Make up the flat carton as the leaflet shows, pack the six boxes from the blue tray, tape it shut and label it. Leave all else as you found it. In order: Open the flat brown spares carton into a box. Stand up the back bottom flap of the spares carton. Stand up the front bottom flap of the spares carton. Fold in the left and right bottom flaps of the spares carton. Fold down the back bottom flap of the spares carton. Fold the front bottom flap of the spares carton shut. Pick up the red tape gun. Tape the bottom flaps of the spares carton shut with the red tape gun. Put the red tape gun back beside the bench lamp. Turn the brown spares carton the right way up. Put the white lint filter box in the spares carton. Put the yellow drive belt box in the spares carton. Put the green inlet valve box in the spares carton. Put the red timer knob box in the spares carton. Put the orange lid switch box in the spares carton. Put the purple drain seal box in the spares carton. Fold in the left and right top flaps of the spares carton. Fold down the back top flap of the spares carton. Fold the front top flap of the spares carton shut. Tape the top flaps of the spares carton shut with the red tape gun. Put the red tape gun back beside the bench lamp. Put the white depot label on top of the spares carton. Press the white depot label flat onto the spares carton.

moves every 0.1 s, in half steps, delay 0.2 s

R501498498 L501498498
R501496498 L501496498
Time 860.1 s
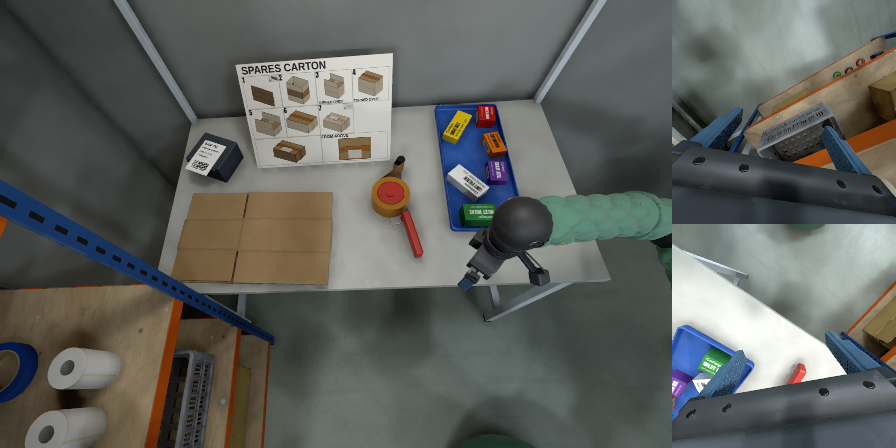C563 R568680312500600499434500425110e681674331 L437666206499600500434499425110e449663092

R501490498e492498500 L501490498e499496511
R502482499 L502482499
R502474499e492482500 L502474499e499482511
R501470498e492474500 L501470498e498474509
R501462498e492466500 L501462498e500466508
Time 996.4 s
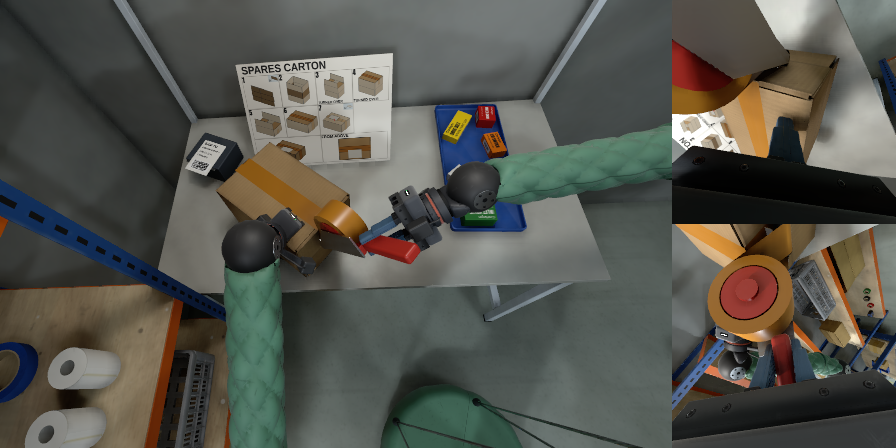C563 R502645312415541467552574457022e676613340 L463662329506584554427540445000e466666183

R470472521487500485500
R470474521487502485500
R471478523490502488500
R471482523491502490500
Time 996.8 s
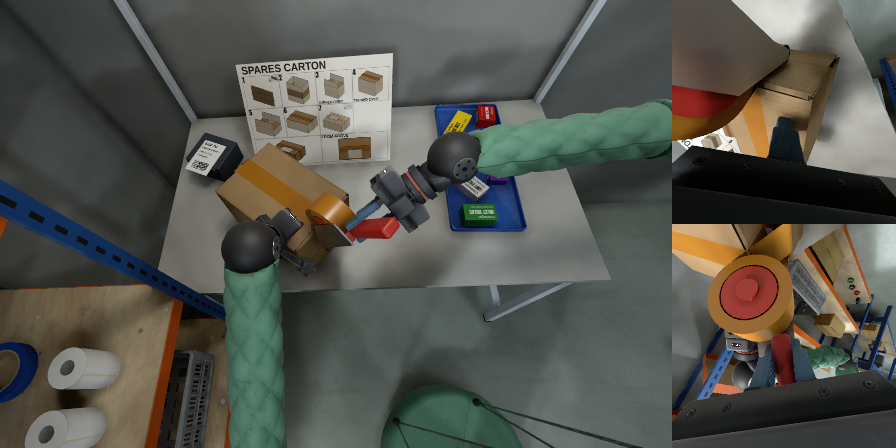C563 R497639316423550460564557449022e666609346 L462662329505584554427541445000e466666183

R469484523493502491500
R471488523496502493500
R476494519499504496500
R480498516502504499500
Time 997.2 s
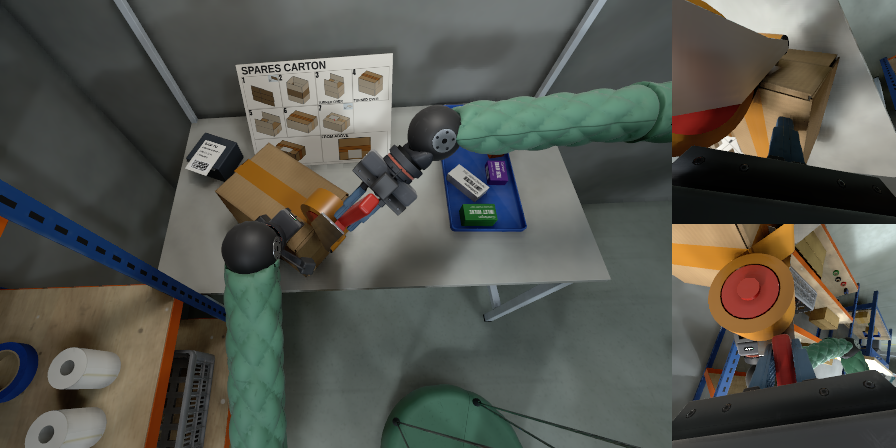C563 R492635320431555453571542444023e658606350 L462662329505584555427541445000e466666183

R485502513505504503500
R488504508
hold
R491506507
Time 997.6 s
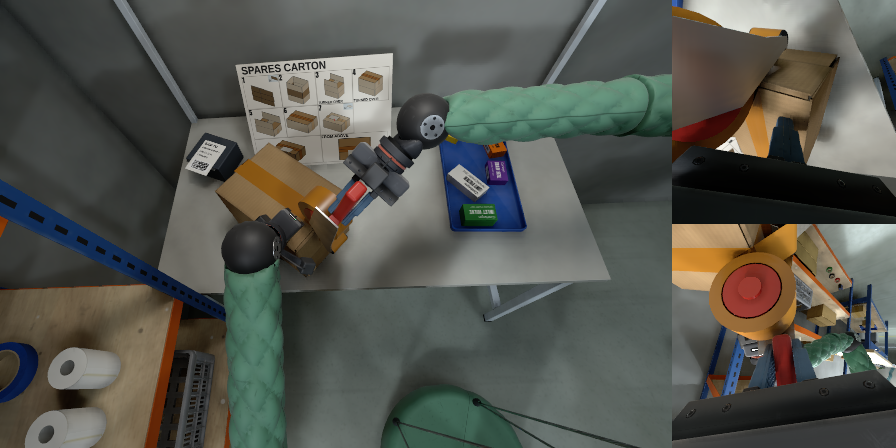C563 R490634321433556451573536442023e653605352 L462662329505584555427541445000e466666183

hold
R497502503
R501498498510504507500e508496500
R510492491511504509500
R520486484
R527488478507500509500
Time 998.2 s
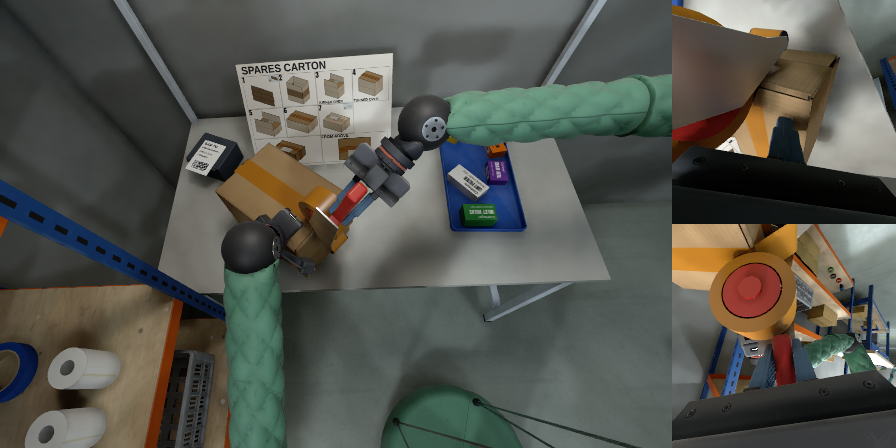C563 R491634321432556452572537442023e654605352 L462662329506584554427541445000e466666183

R530492475506500507500
R530496475506500507500
R526496476
R525496478504498505500 L505518496
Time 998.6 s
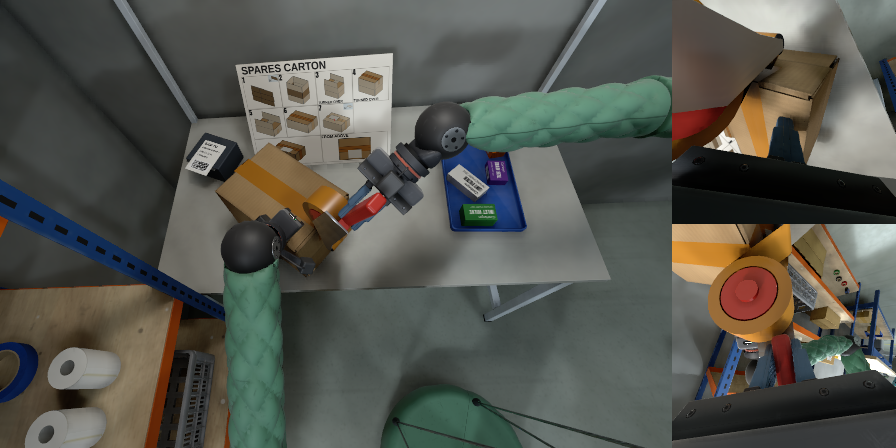C563 R496633318429555456569544443022e661604351 L463662329506584554427541445000e466666183

R520496482504498505500
R515496487503500503500
R510494493
R505494495
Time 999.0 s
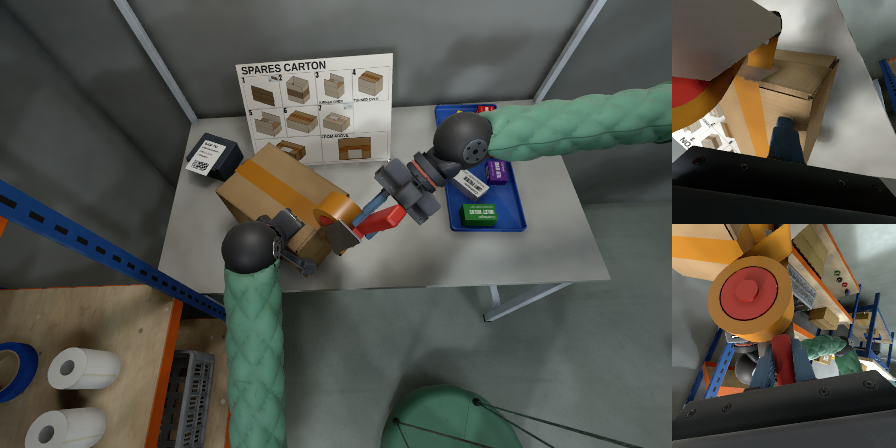C563 R501633314427554457568548445022e667604349 L463662328506584554427541445000e466666183

hold
hold
R512496492507502504500 L503510497
R531496485512504507500 L505500496
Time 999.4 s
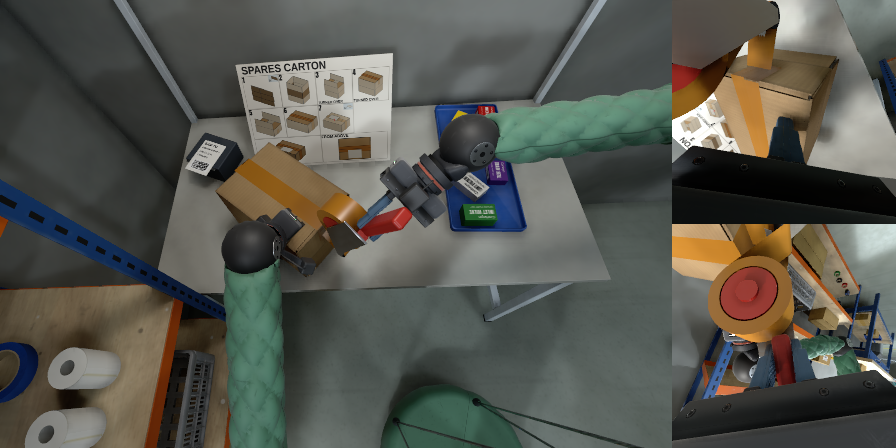C563 R503632313427554457568548445022e669603348 L463662328506584554427541445000e466666183

R554498477517506510500e558484484 L503482495
R572500469524508512500 L499466496
R579502472527508513500 L487466499503498497500
R575506477528506511500 L479478500509494493500
